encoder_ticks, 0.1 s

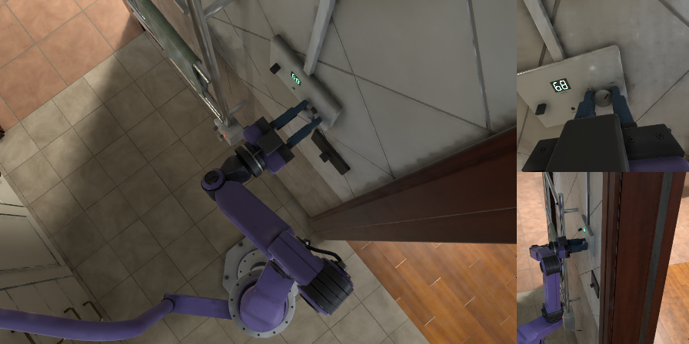R joints 21 -74 -14 135 -86 97 126, 397 -43 1292, 70 -71 0, -71 -70 -8, 30. Camera 157 18 2062, 16 3 -99, 11 -99 -1
2290,1204,1889,3587,1073,3151,3482,30

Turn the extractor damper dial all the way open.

2290,1204,1890,3589,1071,3153,3490,52
